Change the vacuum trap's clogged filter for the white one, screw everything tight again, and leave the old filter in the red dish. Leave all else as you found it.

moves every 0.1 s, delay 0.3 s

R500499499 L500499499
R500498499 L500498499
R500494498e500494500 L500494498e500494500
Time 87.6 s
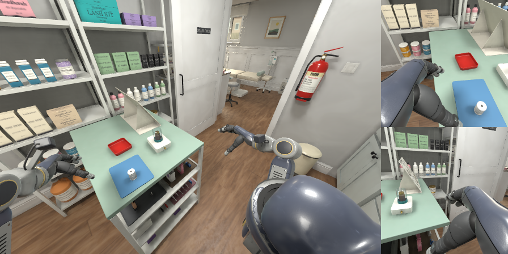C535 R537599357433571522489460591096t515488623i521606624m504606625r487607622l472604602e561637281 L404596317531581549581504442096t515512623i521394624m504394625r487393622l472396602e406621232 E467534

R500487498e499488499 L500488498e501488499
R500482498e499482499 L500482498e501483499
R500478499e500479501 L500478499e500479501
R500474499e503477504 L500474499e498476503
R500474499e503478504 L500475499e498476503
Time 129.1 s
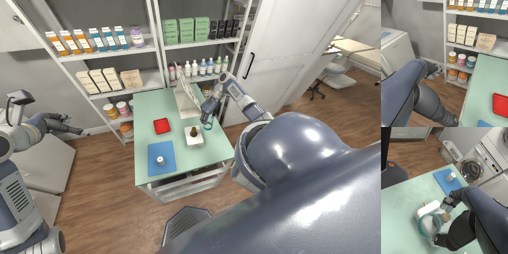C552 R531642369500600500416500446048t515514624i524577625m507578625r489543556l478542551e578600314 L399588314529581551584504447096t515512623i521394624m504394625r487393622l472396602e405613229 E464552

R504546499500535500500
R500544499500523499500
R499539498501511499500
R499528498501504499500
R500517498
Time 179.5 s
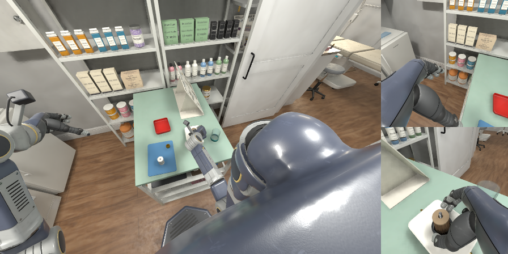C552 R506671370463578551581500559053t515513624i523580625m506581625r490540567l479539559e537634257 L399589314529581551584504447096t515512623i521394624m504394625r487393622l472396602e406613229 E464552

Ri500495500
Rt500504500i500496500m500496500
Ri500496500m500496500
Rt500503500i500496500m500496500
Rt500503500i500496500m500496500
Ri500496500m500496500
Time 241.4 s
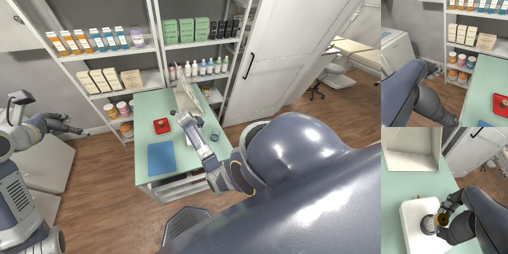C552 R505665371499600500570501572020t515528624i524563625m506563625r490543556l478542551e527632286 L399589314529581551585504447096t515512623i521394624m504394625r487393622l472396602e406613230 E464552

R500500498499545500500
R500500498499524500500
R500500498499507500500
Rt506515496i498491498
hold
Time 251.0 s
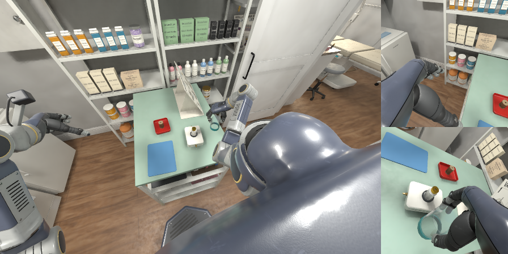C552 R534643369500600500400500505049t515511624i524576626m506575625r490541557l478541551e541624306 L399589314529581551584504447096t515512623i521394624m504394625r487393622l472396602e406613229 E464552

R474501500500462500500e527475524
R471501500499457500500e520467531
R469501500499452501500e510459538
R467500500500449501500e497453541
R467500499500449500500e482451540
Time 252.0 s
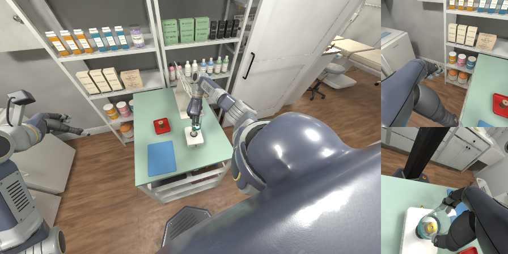C552 R507644370501600499487499401049t515511624i524576626m506575625r490543556l478541551e547590335 L399589314529581551585504447096t515512623i521394624m504394625r487393622l472396602e406613229 E464552

hold
R500499498
R499504498500500499500
R499513497500500498500
R499521497500500497500
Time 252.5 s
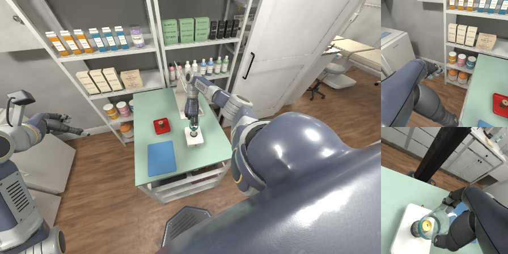C552 R505645370500600500496500400049t515511624i524576626m506575625r490543556l478541551e545588336 L399589314529581551584504447096t515512623i521394624m504394625r487393622l472396602e406614229 E464552

R499525496500500497500
R500526496500500497500
R500524497
R500519497501500499500
R499511498501500499500
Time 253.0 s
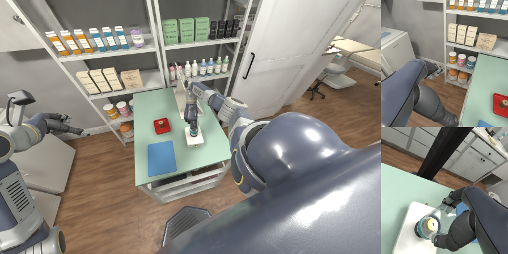C552 R505656369505600500496500400049t515511624i524576626m506575625r490543556l478541551e540591335 L399589314529581551584504447096t515512623i521394624m504394625r487393622l472396602e406613229 E464552

R500505498
hold
Rt503522497i498488497m500491498
hold
hold
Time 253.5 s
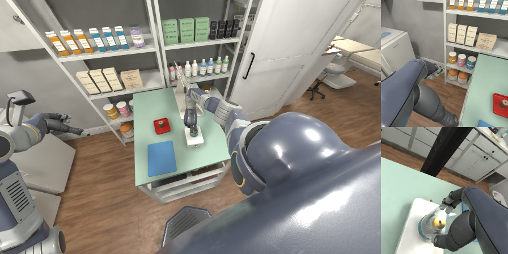C552 R505662369506600500496500400049t515511624i524575625m506575625r490543556l478541551e537593334 L399589314529581551584504447096t515512623i521394624m504394625r487393622l472396602e406614229 E464552

R501500500500508503500
R502501502501518506500
R502501501501533505500e529511492
R502501501501546502500
R502501500500551500500
R502501500500552500500e540528467
R502501500500553500500
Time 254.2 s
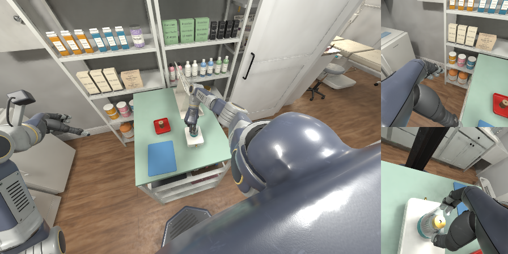C552 R505662370500600500452500412049t515512624i524576625m507576625r490543556l478541551e549598331 L399589314529581551584504447096t515512623i521394624m504394625r487393622l472396602e406614229 E464552

R502501499500553500500
R503501499501553500500
R503501498501553500500e511530451
R502501498500553500500
R502501498500553500500
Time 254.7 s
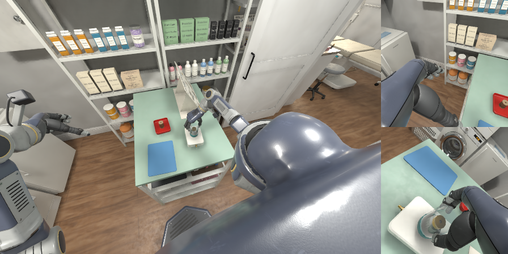C552 R504662370500600500402500482049t514512624i524576625m506576625r490543556l478541551e566615308 L399589314529581551584504447096t515512623i521394624m504394625r487393622l472396602e406613229 E464552

R502501497500552500500
R501501497500552500500
R501501497499553500500t505520498m499488498
R501500497499553500500
R500501497500551499500e481505501
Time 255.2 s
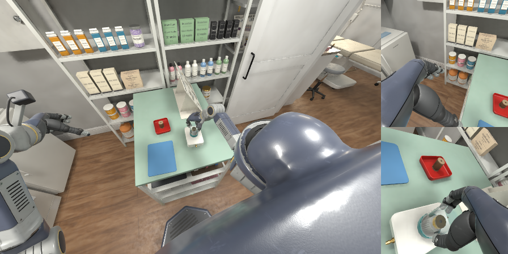C552 R505663371500600500438500579049t514513624i524577625m506577625r490543556l478541551e559629285 L399589314529581551584504447096t515512623i521394624m504394625r487393622l472396602e406613229 E464552

R500501496500550499500
R500501496500551500500
R499501497500552500500e487489541
R499501497500553500500
R499500498500553500500
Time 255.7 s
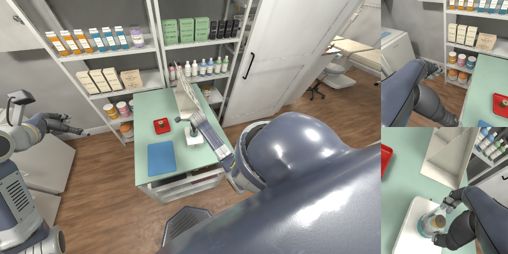C552 R505662371500600500520500598049t516513625i524577625m505576626r490543556l478541551e548631287 L399589314529581551584504447096t515512623i521394624m504394625r487393622l472396602e406613229 E464552

R498500498499553500500
R498500498499551500500t502520497
R498500498500538500500
R498499499500523500500e476493508
R498499500500516501500e470499496
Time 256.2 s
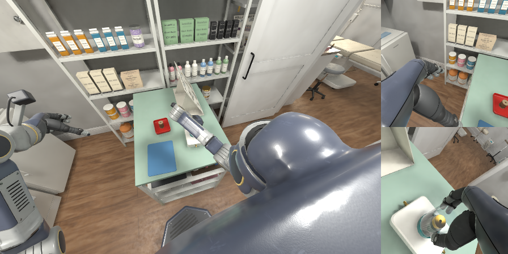C552 R505663371500600500593500536049t516513625i524577625m505576626r490543556l478541551e533623308 L399589314528581551585504447096t515512623i521394624m504394625r487393622l472396602e406613229 E464552

R498499499500514501500e466500491
R498500499501514500500e469497494
R498500499501514500500e472494498
R499500500500514500500e475492500
R499500500500511500500
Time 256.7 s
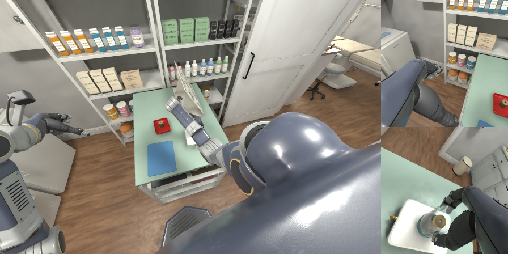C552 R505663370500600500600500493049t515513625i524577625m505576626r490543556l478541551e519622306 L399589314528581551585504447096t515512623i521394624m504394625r487393622l472396602e406613229 E464552

hold
hold
Rt501514498i499490499m501492498
R499500499500499501500t500504500i500497500m500498500
R498500499500493501500t500499500i500501500m500501500
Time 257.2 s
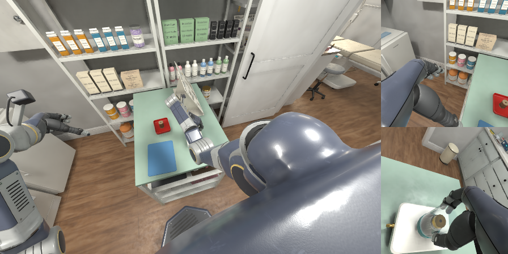C552 R505663370501600500598499479049t515513625i524577625m505576626r490543556l478541551e512620306 L399588314529581551584504447096t515512623i521394624m504394625r487393622l472396602e406613229 E464552

R499500500500485500500t500498500i500502500m500502500
R500500500501470501500t500496500i500502500m500503500
R500500500501456501500t500495500i500503500m500504500
R500500499500449500500t500491500i500511500m500513499r500498503l501498503
R501500499500448500500t500494500i500510500m501512499r500498506l500498505
